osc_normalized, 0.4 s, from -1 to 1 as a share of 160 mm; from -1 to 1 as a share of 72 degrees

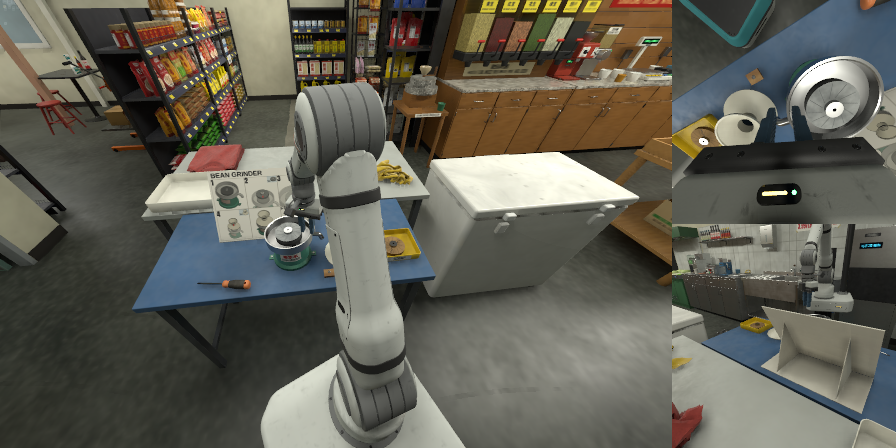R 542 -77 1001, 0 0 -100, 70 72 0, 22. Camera -4 110 1558, 64 -35 -68, -48 -88 0

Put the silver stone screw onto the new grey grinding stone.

[-0.231, -0.150, -0.038, -0.002, 0.006, -0.217, 0.60]
